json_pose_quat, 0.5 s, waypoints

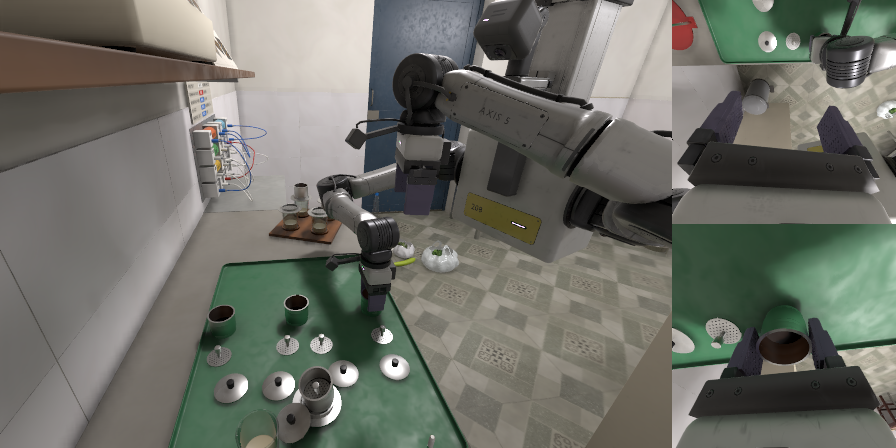R 446 -44 845, 0 0 -100, -33 -94 0, 56. L 475 71 1153, 0 0 -100, -52 -86 0, 94. Base. Camera 825 437 1329, -44 -79 -43, -88 48 2
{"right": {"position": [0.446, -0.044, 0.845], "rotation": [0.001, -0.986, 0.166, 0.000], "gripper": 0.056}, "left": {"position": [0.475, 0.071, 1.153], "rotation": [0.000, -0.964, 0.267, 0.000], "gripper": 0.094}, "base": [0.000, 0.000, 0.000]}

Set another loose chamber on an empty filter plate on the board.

{"right": {"position": [0.432, -0.093, 0.892], "gripper": 0.047}, "left": {"position": [0.475, 0.071, 1.152]}}
